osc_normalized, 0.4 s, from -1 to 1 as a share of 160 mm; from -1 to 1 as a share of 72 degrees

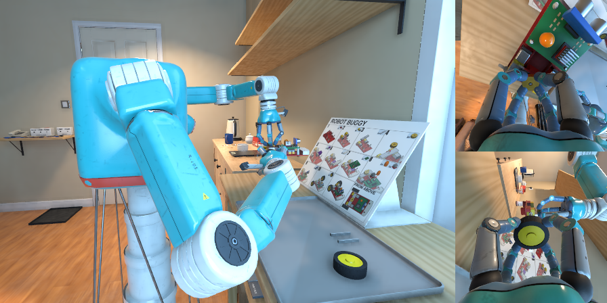R 405 -72 953, 33 94 1, 66 -24 71, 49, tips 0 -31 122, 31 0 122, 0 32 123, -31 0 122. L 466 54 986, 9 -3 -100, 88 -47 9, 18, tips 0 15 122, 17 0 122, 0 -16 122, -15 0 122. Base. Camera 63 -761 1111, 27 95 -17, 96 -27 -1

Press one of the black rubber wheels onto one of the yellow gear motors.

[0.040, 0.105, -0.004, 0.000, 0.000, 0.000, 0.46, 0.000, 0.000, 0.000, 0.000, 0.000, 0.000, 0.000, 0.000, 0.000, 0.000, 0.000, 0.000, 0.000, 0.000, 0.000, 0.000, 0.000, 0.000, 0.94, 0.000, 0.000, 0.000, 0.000, 0.000, 0.000, 0.000, 0.005, -0.008, 0.000, 0.000, 0.000, 0.000, 0.000, 0.000]
